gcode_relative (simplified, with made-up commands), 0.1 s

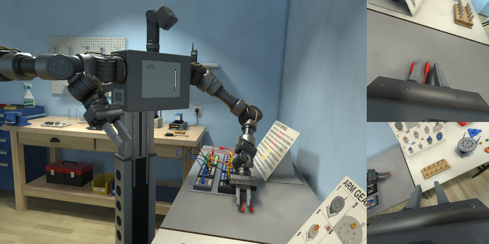R 467 -362 331, 65 30 -70, 42 -91 0, 32. L 562 110 31, 55 -61 -57, -74 -67 1, 28. Base. Camera 1151 -691 513, -76 62 -16, 63 78 3

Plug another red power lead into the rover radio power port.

T2 G91 G1 X0.1 Y-0.3 Z-2.9
